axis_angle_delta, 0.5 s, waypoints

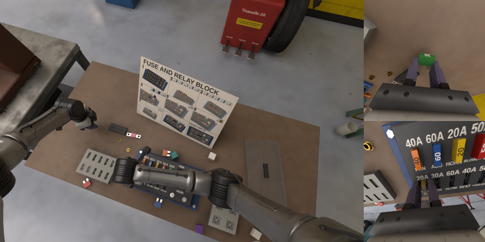R 298 159 911, -1 0 -100, -50 -87 0, 19. L 580 350 892, 0 -2 -100, 99 13 0, 28. Base. Head -11 69. Camera 215 -11 1660, 36 -7 -93, -20 -98 0

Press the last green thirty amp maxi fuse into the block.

right position: -0.1 0.0 -0.1; rotation: 0.42 -0.88 0.24 0.4; gripper: 1.9
left position: -7.5 -4.0 2.9; rotation: -0.21 -0.13 -0.97 54.4; gripper: 0.0
base: 0.0 0.0 0.0
head: -0.1 0.0
